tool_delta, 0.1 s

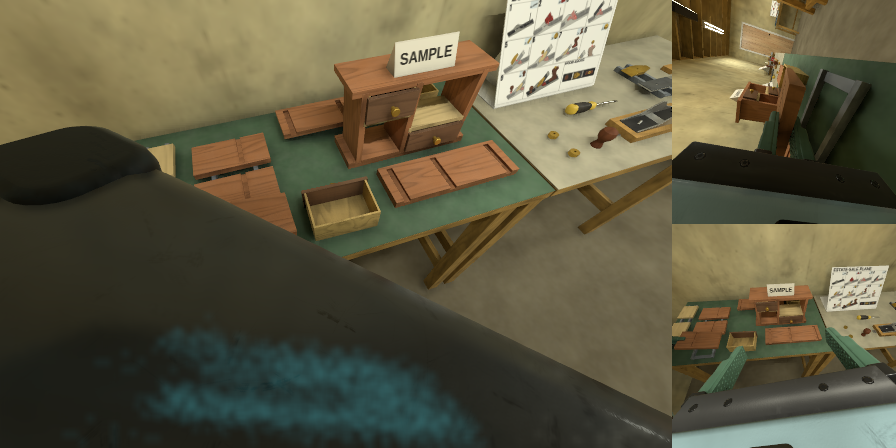R 313 45 121, -18 50 85, 92 -22 32, 110. L -264 438 259, 93 14 33, -12 99 -8, 16. Base. Head 28 58. Camera 535, 0 85 53, 100 0 0

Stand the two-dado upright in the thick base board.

R500500500 L492480541506498486485 E501500
